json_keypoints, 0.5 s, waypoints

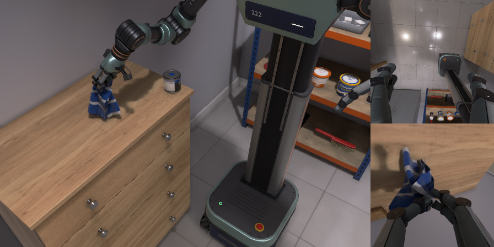R 496 -456 159, 35 -45 -83, 94 10 34, 0, tips 0 -9 145, 12 4 147, -12 4 146. L 411 362 377, 0 0 -100, 0 -100 0, 126, tips 0 75 145, 12 -74 147, -12 -74 147. Camera 1059 356 854, -58 -45 -68, -60 80 -1
{"right": {"points": [454.6, -402.8, 257.9, 486.8, -457.3, 155.4, 505.5, -455.3, 162.2], "thumb": [0.0, -9.3, 145.1], "index": [11.5, 3.6, 146.9], "middle": [-11.5, 3.6, 146.4]}, "left": {"points": [411.6, 361.5, 496.7, 411.4, 288.6, 376.6, 411.4, 434.7, 376.7], "thumb": [0.0, 75.2, 145.4], "index": [11.5, -74.1, 146.5], "middle": [-11.5, -74.1, 146.5]}}

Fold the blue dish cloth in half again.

{"right": {"points": [550.9, -414.3, 282.3, 581.6, -486.7, 191.2, 600.4, -484.2, 197.7], "thumb": [0.0, 9.6, 135.4], "index": [11.5, -12.7, 139.1], "middle": [-11.5, -11.3, 138.9]}, "left": {"points": [411.2, 362.1, 496.6, 410.9, 289.1, 376.6, 410.9, 435.2, 376.6]}}
